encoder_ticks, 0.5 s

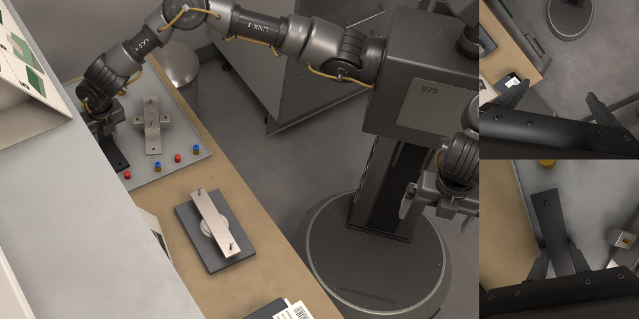R joints -12 107 -36 70 -48 30 29, 253 -808 23, 0 -1 -100, -75 66 0, 39. L joints 150 -7 -124 89 -46 60 -168, 457 -20 342, 0 0 -100, 0 100 0, 110. Torso joints 705. Base. Camera 1225 -267 1502, -56 -11 -82, -25 97 5
1912,3263,1643,2841,1499,2394,2383,39,3753,1968,635,3056,1529,2732,134,110,705,0,0,2048

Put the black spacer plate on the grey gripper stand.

1996,3343,1634,2990,1463,2366,2480,28,3752,1968,634,3056,1529,2732,134,110,705,0,0,2048
